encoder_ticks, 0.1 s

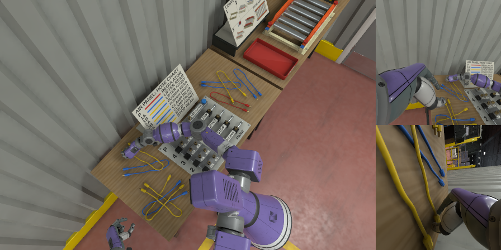R joints 100 38 -76 63 93 -28 -83, 746 -195 832, 71 -14 -69, 19 98 -1, 13, tips 15 27 124, 15 66 125, 6 43 74, -10 40 66. L joints 120 60 -45 91 115 -84 34, 500 201 1191, -23 -64 -73, -94 35 -1, 13, tips 15 -27 124, 15 -66 126, 6 -43 74, -10 -40 66. Torso joints 350. Base. Camera 206 234 2370, 13 -41 -90, -97 -25 -2
3186,2480,1187,2768,3111,1727,1099,13,15,27,124,15,66,125,6,43,74,-10,40,66,3410,2731,1532,3079,3361,1096,2431,13,15,-27,124,15,-66,126,6,-43,74,-10,-40,66,350,0,0,2048

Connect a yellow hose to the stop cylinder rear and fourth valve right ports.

3187,2477,1184,2764,3108,1723,1102,8,16,31,124,16,61,125,6,43,75,-10,40,66,3410,2730,1532,3078,3360,1096,2431,13,15,-26,124,15,-66,126,6,-43,74,-10,-41,66,350,0,0,2048
